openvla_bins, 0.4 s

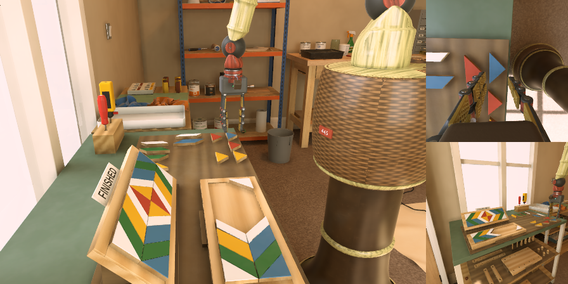R 73 -62 1178, 1 93 36, 99 -7 14, 46. Base. Camera 445, -1 -93 -37

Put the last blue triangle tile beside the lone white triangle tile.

128 132 140 127 137 131 89 128 128 128
